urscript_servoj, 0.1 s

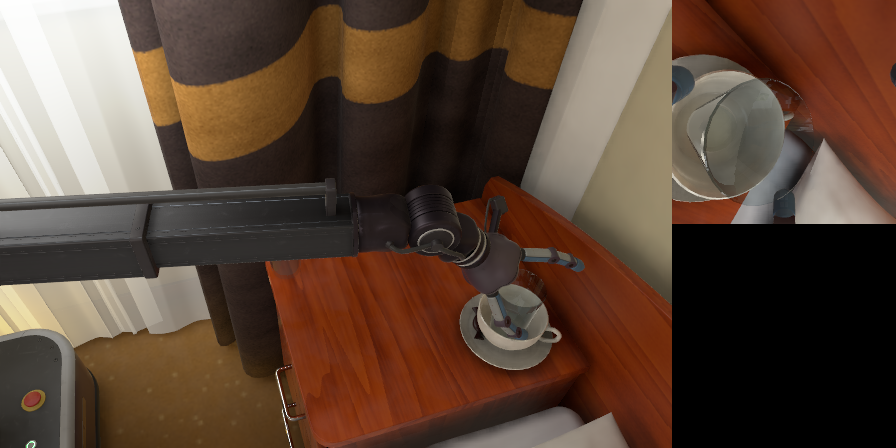R joints 12 220 232 0 -45 60, 1093 -228 669, 70 -15 -70, 16 -92 35, 130, tips 0 -70 147, 69 40 147, -60 35 146. Torso joints 362. Camera 660 -625 1384, 20 64 -75, 96 -29 0
servoj([0.2151, 0.220, 0.232, 0.0014, -0.7780, 1.0479])
rq_move(22)
set_thumb([0.000, -0.070, 0.147])
set_index([0.069, 0.040, 0.147])
set_middle([-0.060, 0.035, 0.146])
set_torso([0.362])

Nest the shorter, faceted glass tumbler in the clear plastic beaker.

servoj([0.2167, 0.194, 0.206, 0.0472, -0.7425, 0.9810])
rq_move(25)
set_index([0.065, 0.038, 0.147])
